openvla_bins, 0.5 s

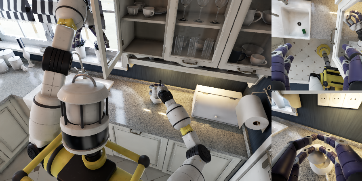R 192 -29 1614, -17 -25 95, 98 -13 14, 0, tips 29 -9 234, 29 13 235, -29 22 235, -29 -20 235. L -322 -321 1139, 2 76 64, 97 15 -21, 202, tips 29 117 235, 29 -117 234, -29 -117 234, -29 117 234. Camera 1206, -1 -77 -64

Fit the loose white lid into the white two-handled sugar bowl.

146 141 132 127 130 129 0 128 128 128 128 128 128 128 128 128 128 128 128 128 128 128 128 128 128 255 128 128 128 128 128 128 128 128 128 128 128 128
